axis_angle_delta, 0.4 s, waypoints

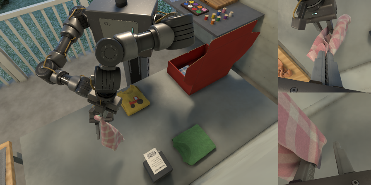R 645 43 1005, 80 25 -55, 30 -95 0, 31. L 618 87 1211, 14 -24 -96, 13 97 -22, 2. Base. Camera 866 322 1777, -55 -18 -82, -25 97 -5

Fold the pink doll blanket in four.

right position: -0.1 0.5 0.0; rotation: 0.66 -0.53 0.53 0.2; gripper: 0.8
left position: 0.0 0.0 0.0; rotation: -0.27 -0.91 0.30 0.2; gripper: 0.0
base: 0.1 0.0 0.0
